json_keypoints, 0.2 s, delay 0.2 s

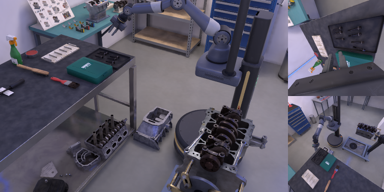R 795 211 1021, 57 16 -81, -81 -4 -58, 20. Base. Camera -298 1776 1864, 37 -71 -60, -88 -47 2
{"arm": {"points": [726.5, 191.5, 1118.0, 810.9, 211.5, 1032.7, 778.5, 209.9, 1009.6]}, "base": [0.0, 0.0, 0.000]}

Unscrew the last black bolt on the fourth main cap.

{"arm": {"points": [690.7, 192.3, 1145.2, 759.5, 195.7, 1045.0, 730.6, 220.7, 1033.9]}, "base": [0.3, 0.0, 0.000]}
